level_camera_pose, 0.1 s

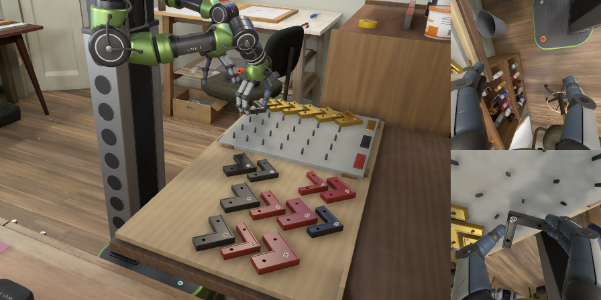R 106 453 1120, -1 100 -1, -75 -1 -66, 65, tips 0 -41 145, 12 39 146, -12 43 146. L -5 464 1381, 19 96 -19, -76 27 59, 126, tips 0 75 145, 12 -74 147, -12 -74 147. Base. Camera 1420, 2 48 88, 100 -3 0
R526613530499600499425499434065t500500500i500500500m500500500 L499616595519596481424527559126t500500500i500500500m500500500 B500500500

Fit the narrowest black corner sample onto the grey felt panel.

R527614531500600500425500434051t500506499i500498500m500491499
